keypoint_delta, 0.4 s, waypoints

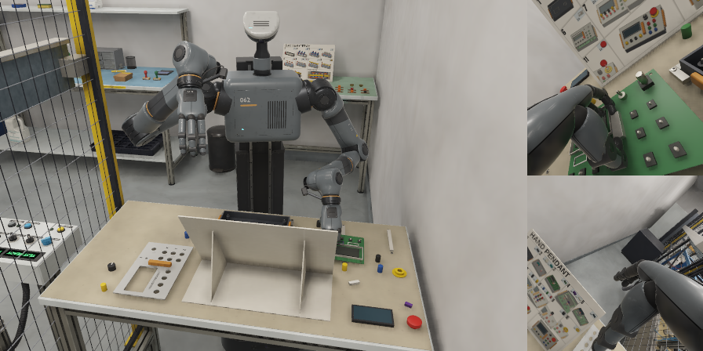R -169 415 1009, 0 100 0, 8 0 -100, 96, tips 17 -13 122, 29 106 123, 6 107 125, -18 107 121. L 212 851 1153, 4 100 -1, 4 0 100, 23, tips 16 -19 108, 26 -72 109, 6 -45 64, -14 -43 56. Camera 863, 0 45 89, 100 0 0

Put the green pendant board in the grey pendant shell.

R500500500 L500494501499500484500500514t503486496i499514494m500500500r500500500
